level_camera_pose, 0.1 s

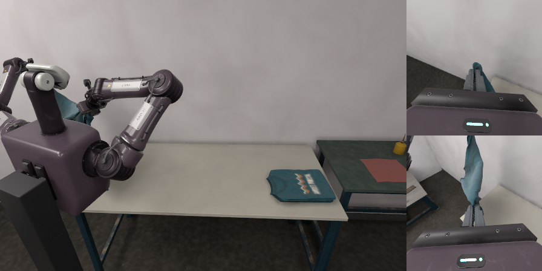R -552 507 1124, -58 58 58, 71 0 71, 3. L -974 510 1542, -20 62 76, 96 -1 26, 3. Base. Camera 1123, -1 50 87, 100 3 0
R362627531442558558571500571003 L257627636480562576596499526003 B500500500

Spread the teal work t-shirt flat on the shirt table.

R362627531442558558571500571000 L257627636480562576596499526000 B466549459
